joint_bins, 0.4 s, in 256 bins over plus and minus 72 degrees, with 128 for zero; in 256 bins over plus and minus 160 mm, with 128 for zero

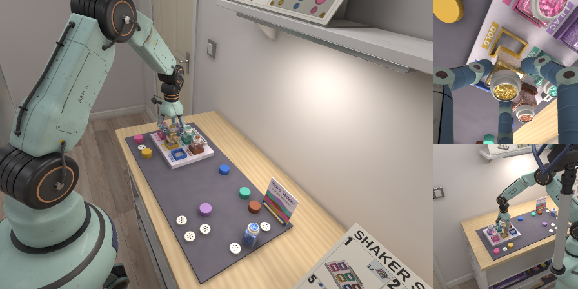R joints -34 32 99 -4 46 37, 427 285 118, 0 -1 -100, 100 -1 0, 43, tips 0 -27 146, 26 14 146, -28 15 146. Torso joints 315. Base. Camera 89 -485 685, 49 64 -60, 84 -54 10

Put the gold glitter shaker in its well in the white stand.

127 130 126 128 129 129 50 128 128 128 128 128 128 128 128 128 128 128 128 128
